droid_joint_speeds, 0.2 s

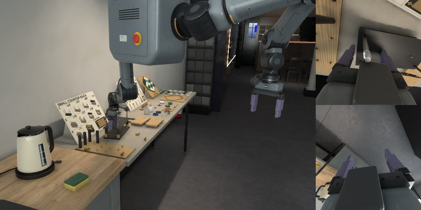R joints -44 118 20 130 -57 -1 145, 336 -364 396, 0 0 -100, 0 -100 0, 94. L joints 6 -1 68 76 25 -68 38, 192 622 86, -1 15 -99, 78 62 9, 78. Torso joints 785. Base. Camera -661 -834 690, 63 73 -26, 76 -65 2

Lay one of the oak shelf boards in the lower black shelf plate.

[0.00, 0.00, 0.00, 0.00, 0.00, 0.00, 0.00, 0.00, -0.15, -0.03, -0.23, 0.46, 0.24, -0.41, -0.05, 0.60, 0.000, 0.000, 0.000, 0.00]
